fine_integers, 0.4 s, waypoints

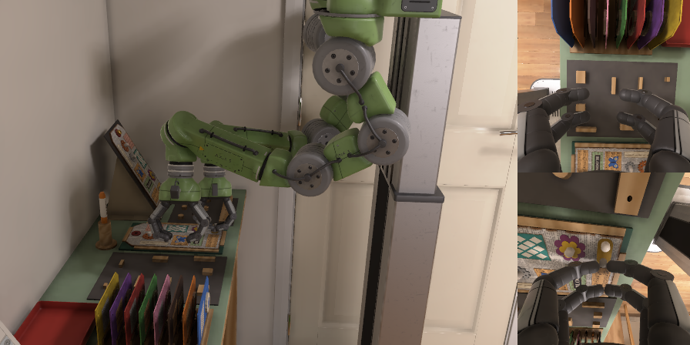R 368 -40 18, -3 26 -97, -99 -13 0, 8, tips 19 -12 131, 18 12 131, -18 8 130, -18 -8 130. L 425 186 104, 0 31 -95, 100 0 0, 37, tips 18 27 130, 18 -26 131, -18 -26 131, -18 26 131. Base. Camera 214 1317 727, 3 -93 -37, -100 -4 2
36849,-4010,1839,-22209,19450,2906,790,1860,-1235,13092,1842,1155,13144,-1842,786,12989,-1842,-795,12979,42500,18555,10401,-20574,-20494,-3217,3703,1843,2663,13031,1842,-2640,13053,-1842,-2641,13072,-1842,2639,13058,0,0,0

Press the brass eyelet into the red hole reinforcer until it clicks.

35914,-17957,3174,-21312,20323,2853,1842,1860,-1766,13091,1842,1726,13093,-1842,1658,13071,-1842,-1666,13061,42528,18558,10388,-20570,-20489,-3223,3689,1843,2599,13020,1842,-2666,13063,-1842,-2696,13091,-1842,2693,13077,15,-5,-1
